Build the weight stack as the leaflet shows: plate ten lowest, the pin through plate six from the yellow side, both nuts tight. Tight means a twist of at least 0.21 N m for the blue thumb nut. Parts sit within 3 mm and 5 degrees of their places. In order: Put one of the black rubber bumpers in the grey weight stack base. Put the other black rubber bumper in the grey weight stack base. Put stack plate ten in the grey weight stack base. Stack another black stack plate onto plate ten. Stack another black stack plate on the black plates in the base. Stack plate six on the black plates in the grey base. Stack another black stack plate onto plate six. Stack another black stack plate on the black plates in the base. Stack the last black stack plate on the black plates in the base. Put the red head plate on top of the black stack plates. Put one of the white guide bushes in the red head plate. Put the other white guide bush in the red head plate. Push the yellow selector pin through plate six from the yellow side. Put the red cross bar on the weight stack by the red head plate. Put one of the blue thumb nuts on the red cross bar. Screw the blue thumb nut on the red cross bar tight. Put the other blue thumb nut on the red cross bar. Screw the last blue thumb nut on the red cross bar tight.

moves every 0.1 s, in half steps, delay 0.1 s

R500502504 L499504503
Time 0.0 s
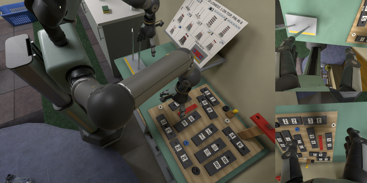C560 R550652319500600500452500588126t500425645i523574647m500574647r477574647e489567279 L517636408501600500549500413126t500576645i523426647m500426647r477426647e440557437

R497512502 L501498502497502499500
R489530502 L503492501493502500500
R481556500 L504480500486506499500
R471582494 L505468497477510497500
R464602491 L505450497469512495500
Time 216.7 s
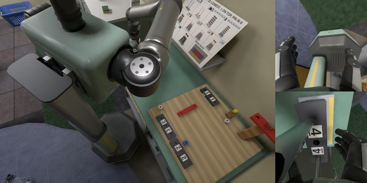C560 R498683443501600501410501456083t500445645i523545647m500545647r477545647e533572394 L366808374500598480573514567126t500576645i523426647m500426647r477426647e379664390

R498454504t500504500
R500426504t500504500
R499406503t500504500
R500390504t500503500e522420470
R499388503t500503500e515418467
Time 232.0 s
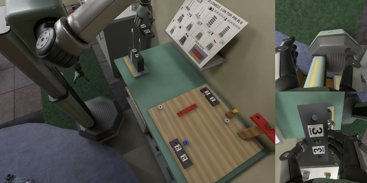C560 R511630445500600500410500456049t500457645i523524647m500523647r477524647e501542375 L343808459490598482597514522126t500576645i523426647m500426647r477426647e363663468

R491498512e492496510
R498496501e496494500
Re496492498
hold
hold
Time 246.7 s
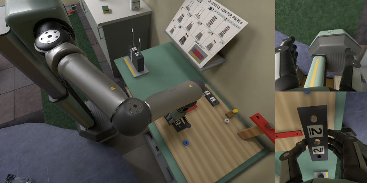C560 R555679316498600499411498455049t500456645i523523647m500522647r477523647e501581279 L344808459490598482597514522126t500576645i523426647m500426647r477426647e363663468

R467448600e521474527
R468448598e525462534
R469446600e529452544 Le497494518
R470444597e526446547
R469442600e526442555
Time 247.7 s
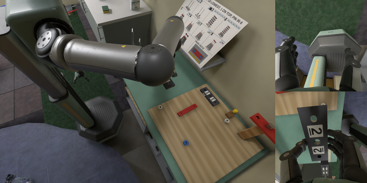C560 R539651370499600500410499456049t500456645i523523647m500522647r477523647e513557308 L344808459490598482597514522126t500576645i523426647m500426647r477426647e363663468

R464440599e502440581
R463440602e498448583
R463444602e492448584
R463448602e484446586
R460452604e483456587
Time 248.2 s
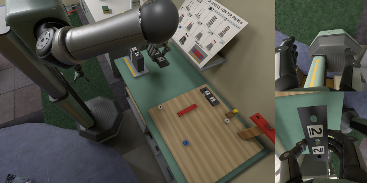C560 R530637397499600500410499456049t500456645i523523647m500522647r477523647e513543332 L344808459490598482597514522126t500576645i523426647m500426647r477426647e363663467

R458460600501500497500e483470587
R458464600e482478586
R456472601e478484588
R454482602e469480591
R452492603e462480595
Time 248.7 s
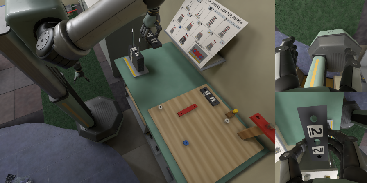C560 R519628424500600500410500456049t500456645i523523647m500522647r477523647e507539357 L343808459490598482597514522126t500576645i523426647m500426647r477426647e363663468

R452500599e461490591
R458506581i500485496m500485495e468502575
R467508562e475506555
R482504536e484504531
R490498515e493498511
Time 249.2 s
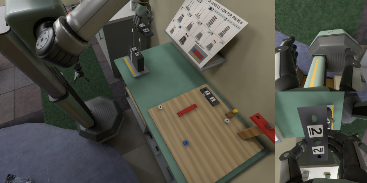C560 R509630447500600500410500456049t500456645i523523647m500522647r477523647e500540376 L343808459490598482597514522126t500576645i523426647m500426647r477426647e363663468

Re497494499
hold
R499496498502500499500
hold
R495496499
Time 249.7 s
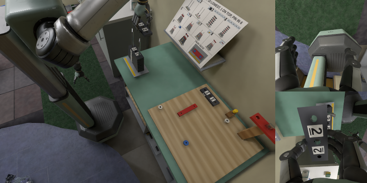C560 R509630448500600501410500456049t500456645i523523647m500522647r477523647e500540376 L343808459490598482597514522126t500576645i523426647m500426647r477426647e363663468

R487496494
R477496488
R461498482
R449502477
R454508478e502492485
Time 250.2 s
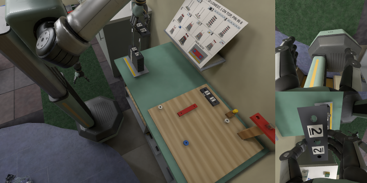C560 R503631445500600501410500456049t500456645i523523647m500522647r477523647e501540372 L343808459490598482597514522126t500576645i523426647m500426647r477426647e363663468

R467516485e502498492
R484524493e504506500
R493532497e507512503
R497534499e506514506
R497534499e506514506
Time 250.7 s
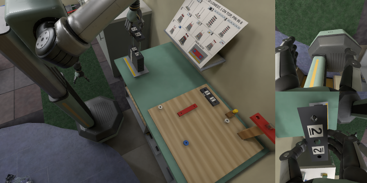C560 R498638442500600500410500456049t500456645i523523647m500522647r477523647e503543373 L343808459490598482597514522126t500576645i523426647m500426647r477426647e363663468

R497544499e507520508
R496558498e509528511
R497576499e511540514
R498586501e510548517
R497590499e509550518
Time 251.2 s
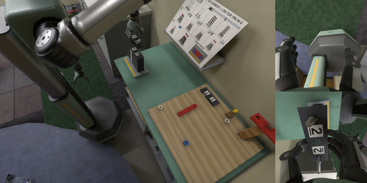C560 R498655442500600500410500456049t500456645i523523647m500522647r477523647e506554377 L343808459490598482597514522126t500576645i523426647m500426647r477426647e363663468

R497580499e506544517
R498562501e504534511
R500544500e501522509
R500524500e500512504
R499508498
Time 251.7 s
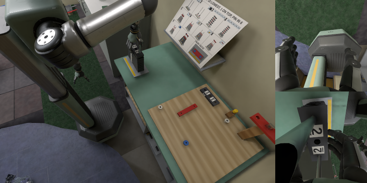C560 R498674442500600500410500456049t500456645i523523647m500522647r477523647e507565380 L343808459490598482597514522126t500576645i523426647m500426647r477426647e363663468

hold
hold
R498506501t500514499i500492498m500492498r500493498
Rt500501500i500500501m500500501r500500501
Rt500499500i500501500m500501500r500501500
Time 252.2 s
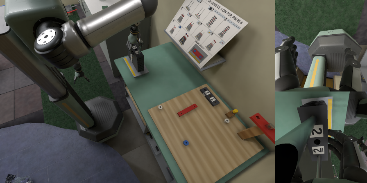C560 R498675442500600500410500456049t500455645i523523647m500522647r477523647e507565380 L343808459490598482597514522126t500576645i523426647m500426647r477426647e363663467

Rm500501500
R499504498500500500500t500499500i500500499m500501499r500501499
Ri500501500m500501500r500501500
Rt500495500i500505500m500505500r500505500
Rt500491500i500513499m500512499r500511500
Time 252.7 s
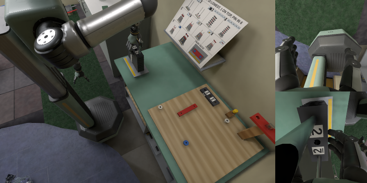C560 R498675442500600500410500456055t500453645i523526647m500525647r477526647e508565380 L343808459490598482597514522126t500576645i523426647m500426647r477426647e363663468

Rt500489500i500517499m500517499r500517500
Rt500493500i500516500m500517500r500516500
Rt500497500i500510500m500512500
Rt500501500m500506500
Rt500502500
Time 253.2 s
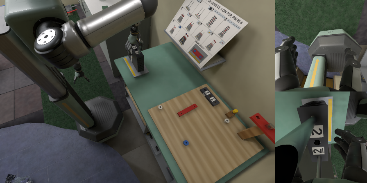C560 R498675442500600500410500456083t500444645i523545647m500545647r477545647e508565380 L343808459490598482597514522126t500576645i523426647m500426647r477426647e363663468

Rt500503500
R497498499t500503500
R497494499t500503500
R497480499t500503500
R497458499t500504500
R497432499t500504500e492446486
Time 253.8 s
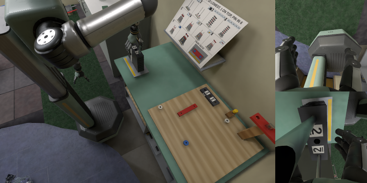C560 R498672442500600500410500456080t500448645i523545647m500545647r477545647e508562379 L343808459490598482597514522126t500576645i523426647m500426647r477426647e363663468

R497406499t500504500
R497392499t500503500
R499386498
R506404487
R518436468t500501500
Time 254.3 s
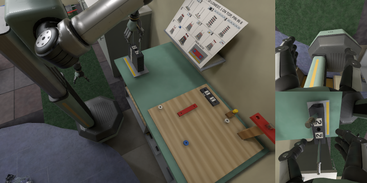C560 R498645442500600501410501456076t500452645i523545647m500545647r477545647e505545372 L343808459490598482597514522126t500576645i523426647m500426647r477426647e363663468

R530476445
R537512426e521490434
R540534415
R537542410
R530542410
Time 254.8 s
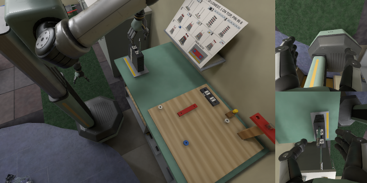C560 R507644425500600501410500456076t500452645i523545647m500545647r477545647e511545354 L343808459490598482597514522126t500576645i523426647m500426647r477426647e363663468

R524544408
R518538421
R511526444e504502453
R505514469
hold
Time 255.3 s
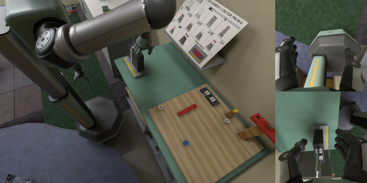C560 R513653404500600501410500456076t500452645i523545647m500545647r477545647e515548339 L343808459490598482597514522126t500576645i523426647m500426647r477426647e363663468

R497502499
hold
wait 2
R498502501
R498504501
hold
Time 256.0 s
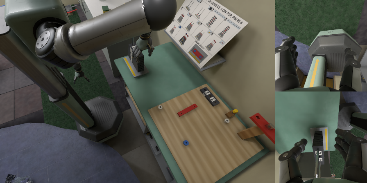C560 R513653404500600500410500456076t500452645i523545647m500545647r477545647e515549339 L343808459490598482597514522126t500576645i523426647m500426647r477426647e363663468

hold
hold
B500497503
B501489510
B503478522
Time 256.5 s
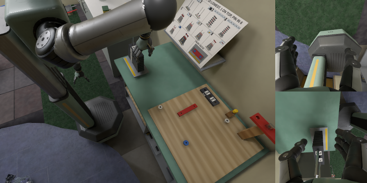C560 R513653405500600500411500455076t500452645i523545647m500545647r477545647e516549339 L343808457490598482596514523126t500576645i523426647m500426647r477426647e363663466

B504466533
B506455542
B507446550
B509440558
B512435564
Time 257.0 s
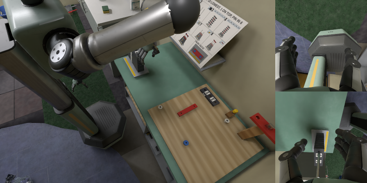C560 R523653400500600502419501441076t500452645i523545647m500545647r477545647e536549341 L346807427493598482591514539126t500576645i523426647m500426647r477426647e364663441

B513432565
B510436563
B508439559
B508443555
L499508494 B508448551
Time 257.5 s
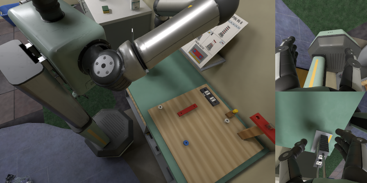C560 R536654406500600500435500424076t500452645i523545647m500545647r477545647e562549350 L359807390497598480580514559126t500576645i523426647m500426647r477426647e373663406

B505458541
L493514509 B503471529
L493516509 B502483518
L494518501 B501493509
hold
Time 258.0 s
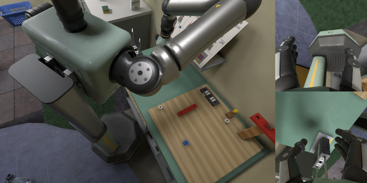C560 R541654410500600500443500418076t500452645i523545647m500545647r477545647e572548356 L366808375499598479574514566126t500576645i523426647m500426647r477426647e381664389

hold
hold
hold
hold
L498512504
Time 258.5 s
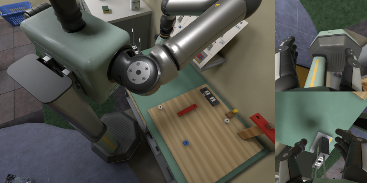C560 R541653409500600500443500418076t500452645i523545647m500545647r477545647e573548355 L366808374500598480574514566126t500576645i523426647m500426647r477426647e381664389

hold
hold
hold
R511510491
R523520477
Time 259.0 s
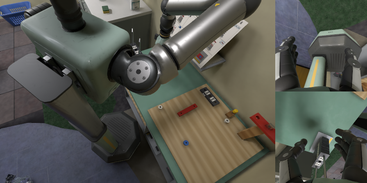C560 R541654408500600500443500418076t500452645i523545647m500545647r477545647e573549355 L366808375500598480574514566126t500576645i523426647m500426647r477426647e381664389

R544532457500504500500
R560540441500508500500
R571548432500510500500e560548398
R575552427500512500500e558558388
R578554425497514499500e553568382
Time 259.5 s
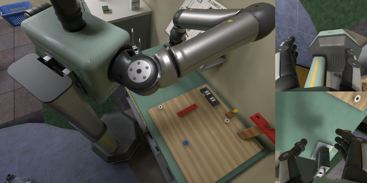C560 R558665392499600501437500422075t500452645i523545647m500545647r477545647e586558336 L366808375500598480574514566126t500576645i523426647m500426647r477426647e381664390

R577554426499516498500e538556384
R574552430499516498500e525550387
R572548433499514498500e518552386
R574546437500514500500e510556389
R578546436500514500500e502550394 Le489492513
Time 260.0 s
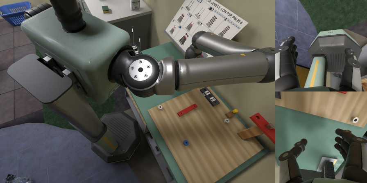C560 R578678372499600500427500432075t500452645i523545647m500545647r477545647e592573311 L366808375500598480574514566126t500576645i523426647m500426647r477426647e381664389

R586548441499514498500
R593548449499516498500e493538427
R597546463499516498500e494532452
R604546475499514498500
R608546493500514500500
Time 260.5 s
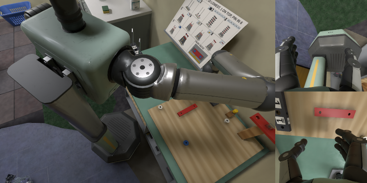C560 R604690359500600500418500442075t500452645i523545647m500545647r477545647e592582299 L366808374500598480574514566126t500576645i523426647m500426647r477426647e381664390

R615546508500516500500
R614542527501516497500
R607538538501516497500
R589530542499514498500
R568524539499510498500
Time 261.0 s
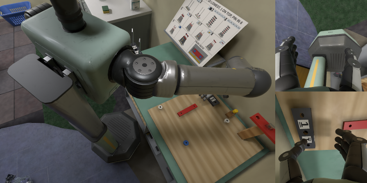C560 R633700364499600500411499455075t500452645i523545647m500545647r477545647e592588319 L366808375500598480574514566126t500576645i523426647m500426647r477426647e381664390

R539514526501506497500
R517508513
hold
R499502503
hold
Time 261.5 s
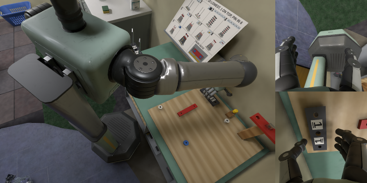C560 R639702367500600500410500457075t500452645i523545647m500545647r477545647e591591326 L366808374500598480574514566126t500576645i523426647m500426647r477426647e381664390

hold
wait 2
R498502504
R498502504
R498502504
hold
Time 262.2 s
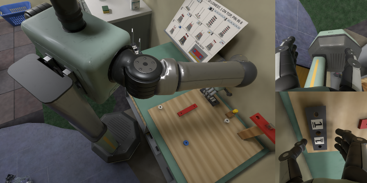C560 R639702368501600500410501457075t500452645i523545647m500545647r477545647e591591326 L366808374500598480574514566126t500576645i523426647m500426647r477426647e381664390

hold
R498510501498500501500
R500520500499500503500
R501534497499500503500
R501542497
R499542498498500501500
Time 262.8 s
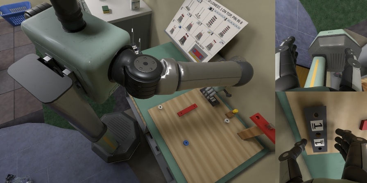C560 R639707367499600500410499457075t500452645i523545647m500545647r477545647e590596329 L366808374500598480574514566126t500576645i523426647m500426647r477426647e381664390

R500536500
R498524501
R497514502
R497506502
hold
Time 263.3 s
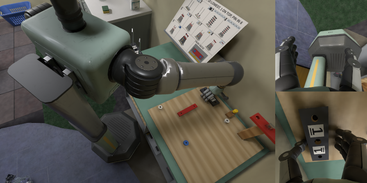C560 R640713367499600499410499457075t500453645i523545647m500545647r477545647e589600332 L366808375500598480574514566126t500576645i523426647m500426647r477426647e381664389

hold
Rt500503500i500497500m500497500r500497500
Rt500504500i500495500m500495500r500495500
Rt500505500
Ri500495500m500495500r500495500
Rt500505500i500495500m500495500r500495500
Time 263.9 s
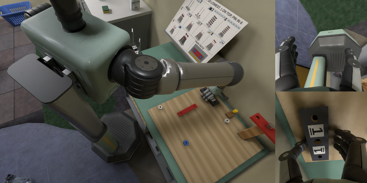C560 R640713367499600499410499457069t500454645i523541647m500541647r477541647e589600332 L366808374500598480574514566126t500576645i523426647m500426647r477426647e381664389

Rt500505500i500495500m500495500r500495500
Rt500505500i500495500m500495500r500495500
Rt500505500i500495500m500495500r500495500
Rt500501500i500495500m500495500r500495500
Ri500495500m500495500r500495500
Ri500495500m500495500r500495500
R498506501t500501500i500495500m500495500r500495500
Rt500501500i500495500m500495500r500495500
Ri500495500m500495500r500494500
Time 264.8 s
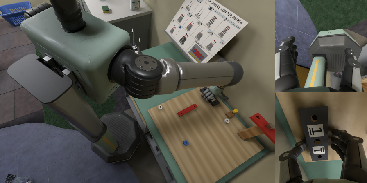C560 R640713367499600499410498457062t500454645i523534647m500533647r477533647e588600332 L366808374500598480574514566126t500576645i523426647m500426647r477426647e381664390

Ri500495499m500494499
Rt500501500i500494499r500494499
Ri500495500m500494500
Ri500495500m500495500
Ri500496500r500495500
Ri500495500m500495500r500496500
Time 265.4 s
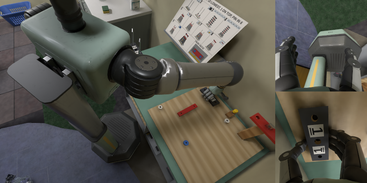C560 R640713367499600499410499457055t500454645i523527647m500527647r477526647e588600332 L366808374500598480574514566126t500576645i523426647m500426647r477426647e381664390

Ri500495500r500496500
Ri500495500m500495500r500501500
Ri500495500m500495500
Rt500501500i500499500m500494500
hold
Rm500494499
Rm500493499
